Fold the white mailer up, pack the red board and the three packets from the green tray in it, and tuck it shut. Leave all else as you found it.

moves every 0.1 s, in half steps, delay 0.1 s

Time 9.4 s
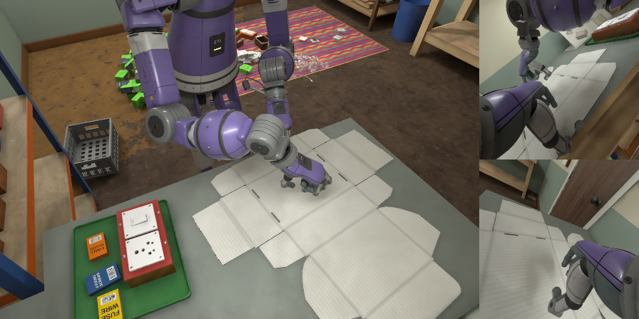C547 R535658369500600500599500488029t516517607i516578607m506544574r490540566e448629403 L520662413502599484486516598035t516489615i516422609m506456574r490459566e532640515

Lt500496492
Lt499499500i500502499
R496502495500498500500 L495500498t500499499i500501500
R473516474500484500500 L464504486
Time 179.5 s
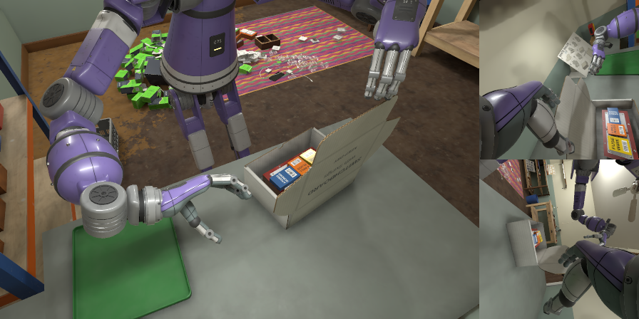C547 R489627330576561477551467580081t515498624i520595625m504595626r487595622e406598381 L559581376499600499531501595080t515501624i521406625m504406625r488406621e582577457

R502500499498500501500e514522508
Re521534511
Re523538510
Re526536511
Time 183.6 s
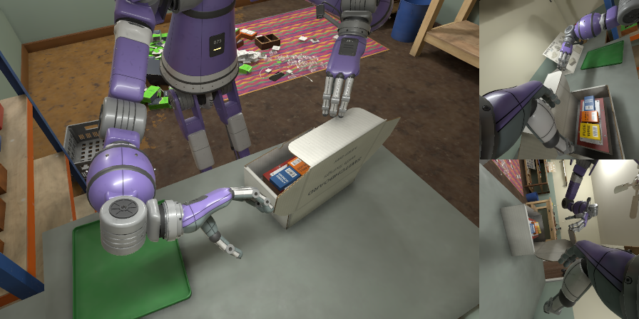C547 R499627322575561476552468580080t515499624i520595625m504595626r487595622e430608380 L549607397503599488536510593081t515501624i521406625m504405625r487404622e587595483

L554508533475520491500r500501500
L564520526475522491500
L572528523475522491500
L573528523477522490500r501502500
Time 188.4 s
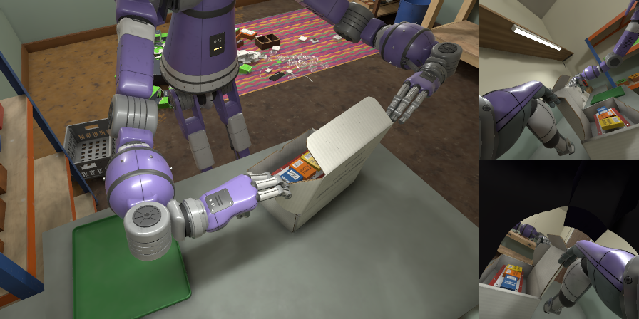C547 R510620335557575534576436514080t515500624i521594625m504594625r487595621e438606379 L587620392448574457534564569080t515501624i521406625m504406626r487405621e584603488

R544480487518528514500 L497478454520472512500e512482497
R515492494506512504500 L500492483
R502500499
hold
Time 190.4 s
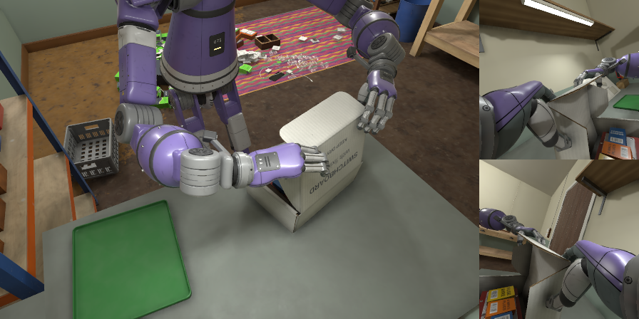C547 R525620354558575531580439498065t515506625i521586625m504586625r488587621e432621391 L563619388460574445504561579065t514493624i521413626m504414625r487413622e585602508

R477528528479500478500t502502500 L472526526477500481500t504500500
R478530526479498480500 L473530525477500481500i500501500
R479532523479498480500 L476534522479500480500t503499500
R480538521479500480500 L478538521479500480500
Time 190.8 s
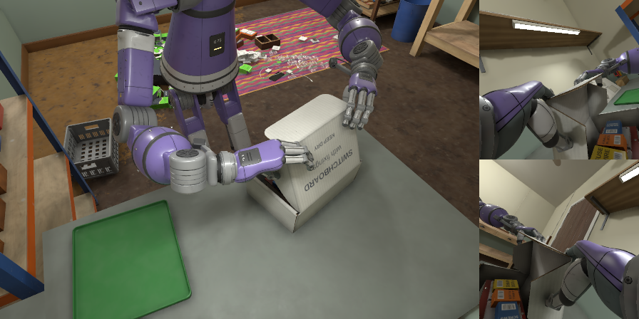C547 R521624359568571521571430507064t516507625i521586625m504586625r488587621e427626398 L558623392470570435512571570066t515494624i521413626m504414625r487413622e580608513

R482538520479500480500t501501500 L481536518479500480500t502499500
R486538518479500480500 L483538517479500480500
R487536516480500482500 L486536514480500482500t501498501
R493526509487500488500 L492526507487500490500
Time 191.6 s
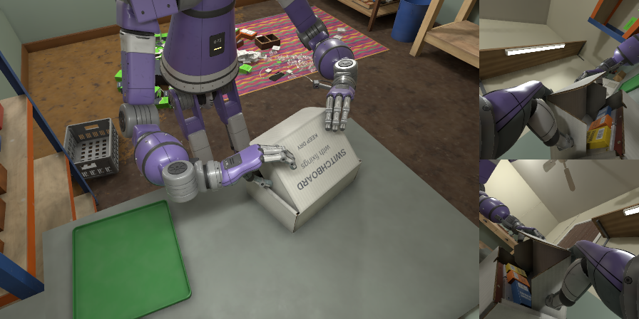C547 R516634364581559506556421523064t516508624i521587625m504586625r488587621e425634411 L553633398482559421527580554065t517493625i521414626m504414625r487413622e559626520

R482482492506502504500t500491500i500508500m500509500r500508500 L500500504513508499500
R465464488509504507500t501484499i500516499m500514500r500511500 L499496509523514499500t499504500
R456454509510504505500t500482498i500514500m500517500r500513500 L502496510530516499500t500503500e581428492
R457452538510504498500t500488498r500513500 L502498510530516501500e572430487
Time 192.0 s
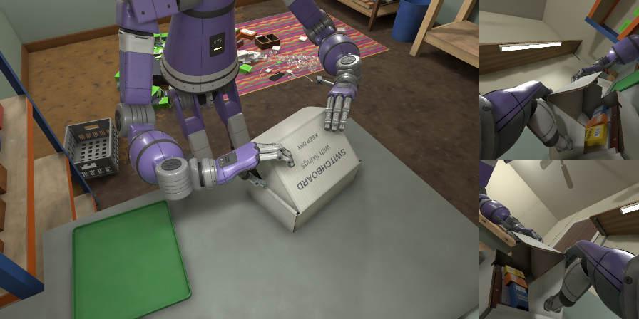C547 R513631363579561507559422520080t515499624i521595625m504594625r488594621e421633410 L553633399479566428531574559072t515496625i521409625m504410625r487409622e567620520

R458448551509504494500i500505499 L503498512532518500500t500501500e555442481
R458446551507504495500i500502499 L501496514532518500500t500499500i501503500e542454477
R458446551507504495500 L503496512532518498500i501504500e535460473
R467454552509504494500 L502498510530516499500i501505500
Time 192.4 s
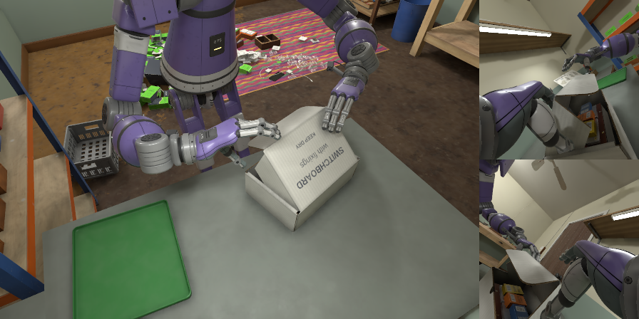C547 R503619372580559508558420513096t515487622i521605625m504606625r487607621e410633417 L553632402471581449539559571075t515498625i520406625m504410625r487409622e580607516

R503472557507506491500i500503499 L503496507519510499500i501506501
R546496562504510488500 Li501506501
R568504564502512488500 Li501507501
R573502559499510492500
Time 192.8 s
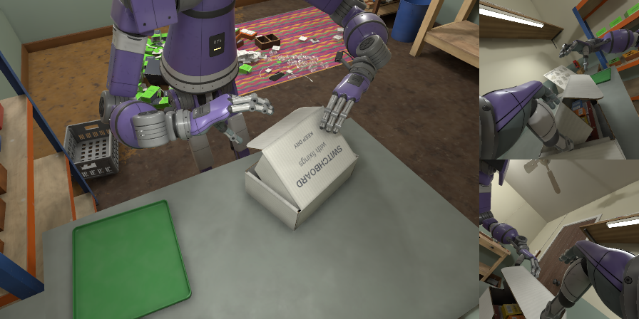C547 R504613384584554507554416506096t515487622i521603625m504606625r487607621e407635428 L554632404468587463545549575074t515497625i521407625m504410625r487409622e583603512

R573504555500508494500 Li500508501
R567506551500508496500
R544502534 Li500508500
R515500511 Li500507500
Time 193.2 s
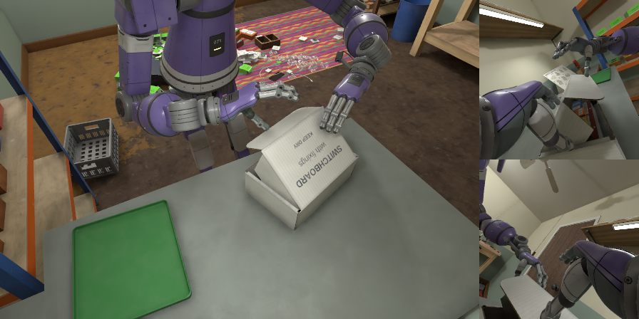C547 R521614397587550500550413502096t515487622i521604625m504606625r487607621e416640438 L554632404468587463545549575073t515497625i521409626m504410625r487409622e583603512

hold
hold
hold
hold
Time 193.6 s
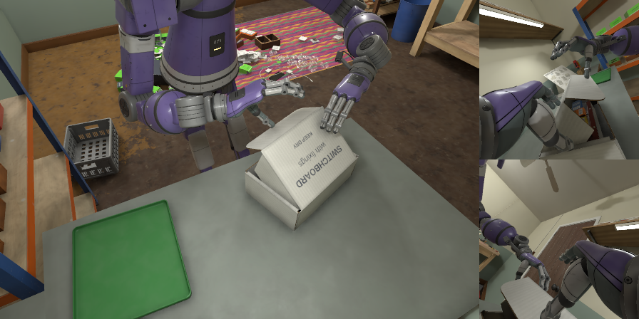C547 R521614397587550500550413502096t515487622i521604625m504606625r487607621e417640438 L554632404468587463545549575071t515497625i521411625m504410625r487409622e583603512

hold
Li500504501
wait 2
R503514497500498500500 L497506503i500503500
R505528491500496500500 L496510506500500500500
R510536487 L493512505
R513538484 L493510505
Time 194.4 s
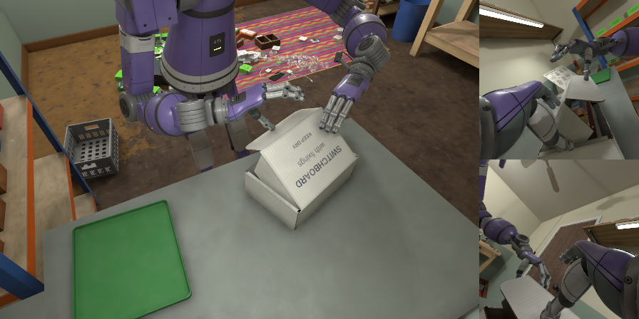C547 R522618396587550502550413503096t516487622i521604625m504606625r487607621e418640437 L553633405468587462544549575071t515497625i521411626m504410625r487409622e583604513

R514536482t499501500 L493510505502498499500i501502500
R514530482 L494508507
R508516488t497501500 L497506503501500497500i501501500
Rt496501500
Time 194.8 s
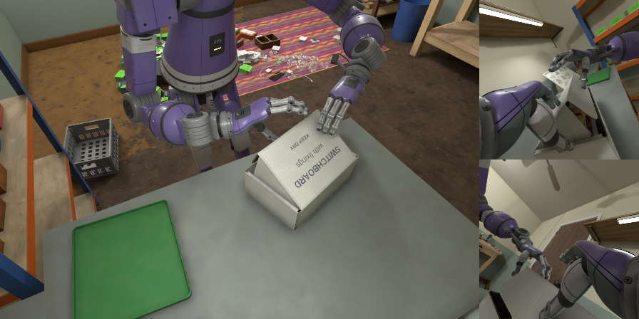C547 R525625393587550502550413503096t517487622i521604625m504606625r487607621e420641437 L552635406468587463544548576071t515497625i521411625m504410625r487409622e583603514

hold
Rt495502500 Li501501500
hold
Rt495503500
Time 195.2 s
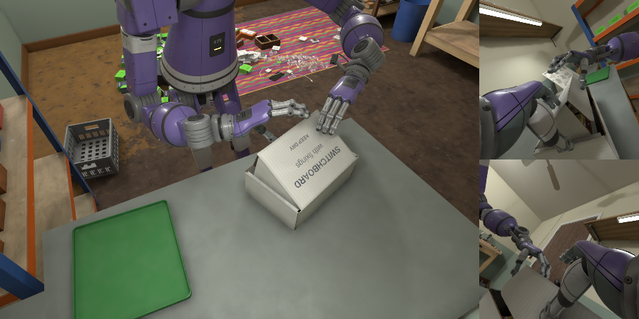C547 R525625393587550502550413503096t517488622i521604625m504606625r487607621e420641437 L552635406469587463544548576072t515497625i521411625m504410625r487409622e583603514

Rt496504500 Li500501500
Rt496505500
R502500499
Li501500500
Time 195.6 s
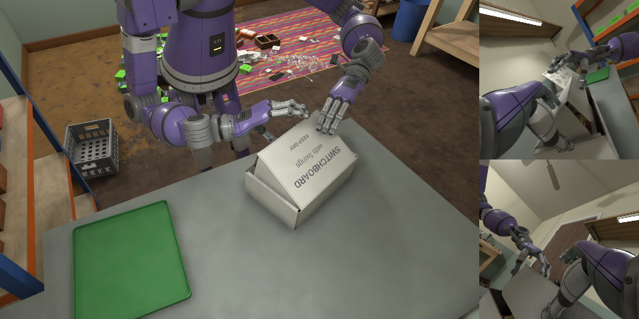C547 R525625393587550502550413503096t515491622i521604625m504606625r487607621e420641437 L552635406469587463544548576072t515497625i521411625m504410625r487409622e583603514

R502500499
R500508500 L497506503502500499500
R501516502 L494512507
R500520504 L491518510504500499500
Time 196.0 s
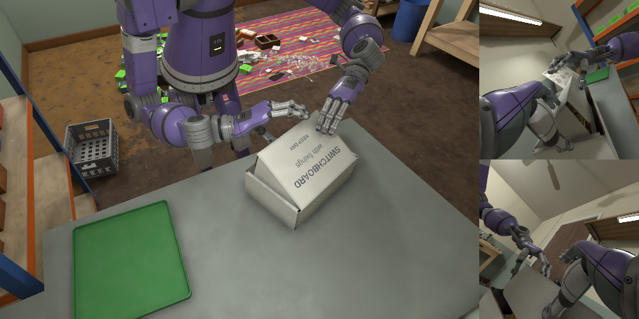C547 R525626393587550501550413503096t514492622i521604625m504606625r487607621e420641437 L552636406469588463544547576072t515497625i521410625m504410625r487409622e583603514

R495518504t499501501 L489522511506500498500
R472500500499496503500 L487528511505498496500i501501501
R446480493499492509500 L487532510505498496500
R432472469500490515500 L488534509505498496500i501502501
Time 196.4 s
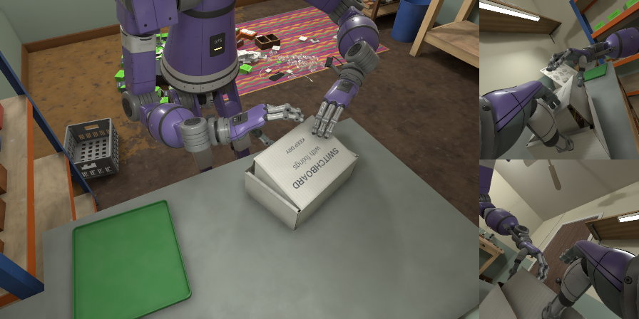C547 R519627393585553503552415504096t514492623i521604625m504606625r487607621e415639437 L549642408471589466544544578073t515497625i521408625m504410625r487409622e582604516

R431474439497488520500t501498500 L490536506507498495500
R437480422496490523500t501496500 L493534505i501502500
R438486413498494527500 L495530504506500498500i501502500
R440492414498496527500t501498500 L497522503
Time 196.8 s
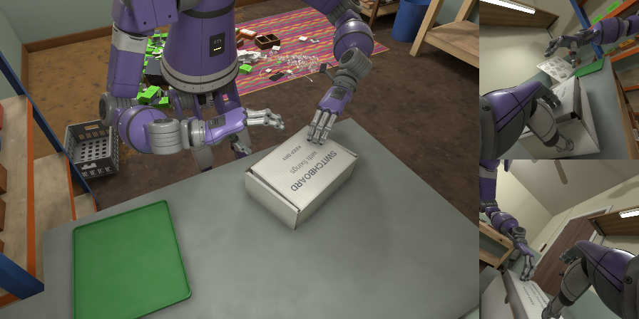C547 R504623378575566508566425510096t514489623i521604625m504606625r487607621e406632419 L548648410474591468543541580072t515497625i522410626m504409625r487409622e581605516

R439494410496496527500t501499500 L498514501
R441494411496496527500 L500510500i499499500m500501501
R442492413496496527500 L500502500
R463494444498496518500 L503472501m500502501
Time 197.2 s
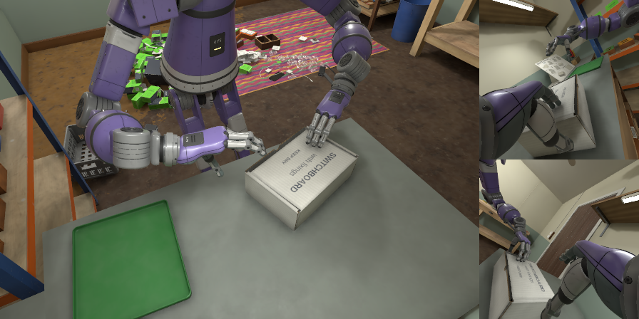C547 R492622361562578508577438513096t515488623i521604625m504606625r487607621e402624407 L548650410474591469544540581072t515497625i521411626m504408625r487409622e581606516

R484496476 L510436503501500497500
L525420514502500495500
L540428530502500495500
L549438537503500492500m500499500
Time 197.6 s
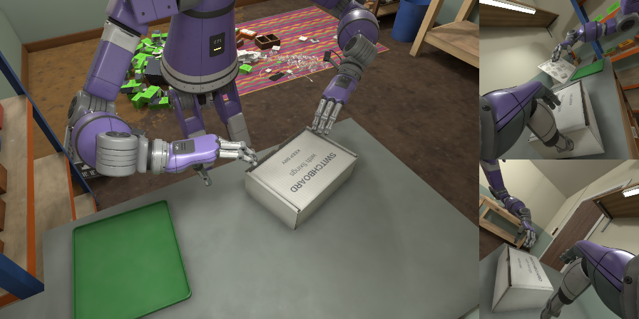C547 R489622356557582508580442515096t515488623i521604625m504606625r487607621e401619401 L553636413476592470545538581072t515497625i521410626m504410626r487409622e585597519

L556442538503500492500
L559444541503500492500
L560446543503502492500
R500500500 L540464530504502494500
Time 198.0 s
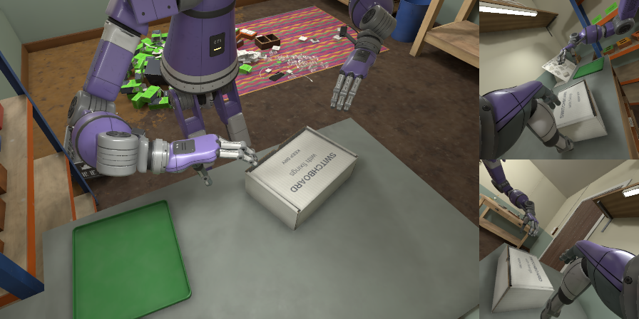C547 R489622356557582508580442515096t515488623i521604625m504606625r487607621e401619401 L566623422483594472547533582072t515497625i521410626m504409626r487409622e587582527

L516488513
hold
hold
L500500500
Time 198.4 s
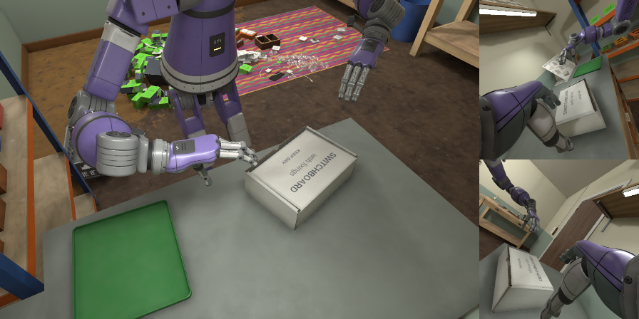C547 R489622356557582508580442515096t515488623i521604625m504606625r487607621e401619401 L568622424483595473548531582072t515497625i521410626m504409626r487409622e587580529

hold
hold
hold
hold
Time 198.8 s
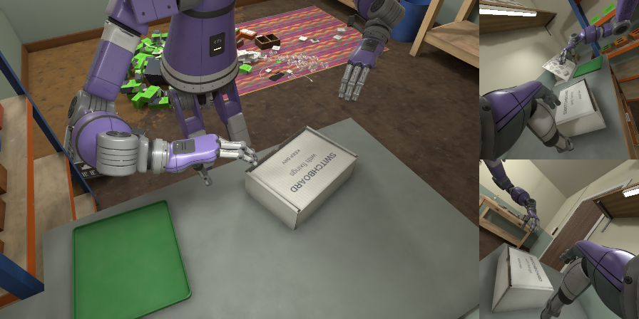C547 R489622356557582508580442515096t515488623i521604625m504606625r487607621e401619401 L568622424483595473548531582072t515497625i521410626m504409626r487409622e587580529

hold
hold
hold
hold
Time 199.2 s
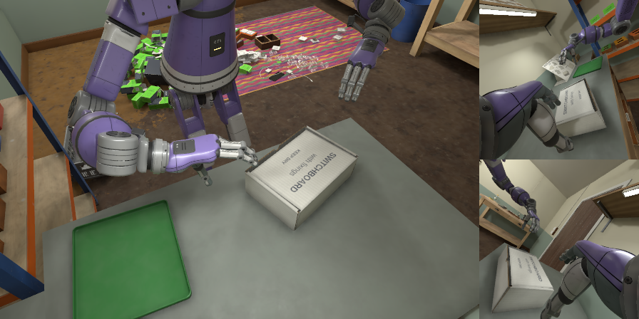C547 R489622356557582508580442515096t515488623i521604625m504606625r487607621e401619401 L568622424483595473548531582072t515497625i521410626m504409626r487409622e587580529

done
